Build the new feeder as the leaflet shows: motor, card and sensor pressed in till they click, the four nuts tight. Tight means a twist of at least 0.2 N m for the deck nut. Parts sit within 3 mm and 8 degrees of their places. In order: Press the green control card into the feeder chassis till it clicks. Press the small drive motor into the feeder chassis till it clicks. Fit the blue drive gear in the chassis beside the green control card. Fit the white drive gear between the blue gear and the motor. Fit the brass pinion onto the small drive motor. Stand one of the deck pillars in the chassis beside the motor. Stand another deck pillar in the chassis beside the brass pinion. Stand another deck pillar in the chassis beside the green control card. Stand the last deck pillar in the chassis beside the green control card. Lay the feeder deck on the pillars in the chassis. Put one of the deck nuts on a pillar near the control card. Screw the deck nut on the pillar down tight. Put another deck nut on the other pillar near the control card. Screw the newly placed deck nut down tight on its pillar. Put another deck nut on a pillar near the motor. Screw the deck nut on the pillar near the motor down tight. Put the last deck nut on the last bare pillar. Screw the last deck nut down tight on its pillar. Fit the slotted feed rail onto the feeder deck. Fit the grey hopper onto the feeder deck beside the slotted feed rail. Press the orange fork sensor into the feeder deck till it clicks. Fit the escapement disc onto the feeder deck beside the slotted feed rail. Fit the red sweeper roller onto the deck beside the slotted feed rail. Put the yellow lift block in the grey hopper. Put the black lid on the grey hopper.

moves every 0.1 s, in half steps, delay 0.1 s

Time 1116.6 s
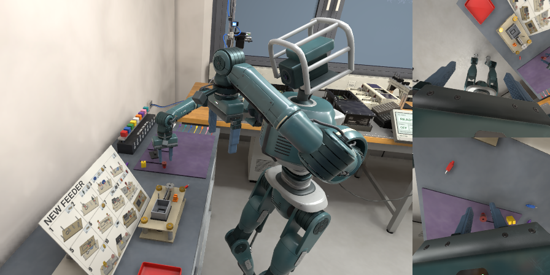C528 R462679514502600500408502461038e508617572 L520588406500600501461499592110e566568361

R482518575500470500500
R486520562500476500500
R490526545500484500500
R495528527500490500500
R496526511
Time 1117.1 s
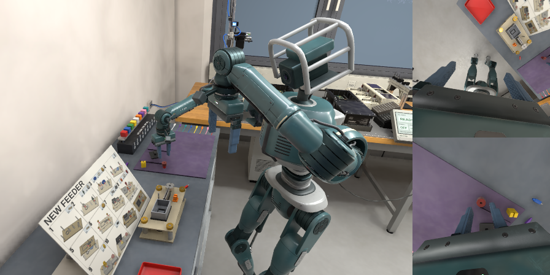C528 R458685530502600500418501442038e514614578 L520588406500600501461499592110e566568361

R499520504500498502500
R500512500
R500504500
R500502498
R500502500
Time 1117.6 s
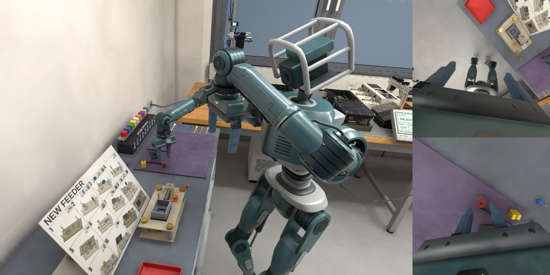C528 R458689531501600500419501441038e514615578 L520588406500600501461499592110e566568361

hold
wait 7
R500504500500500500497
R500508498
R502516498
R502522498
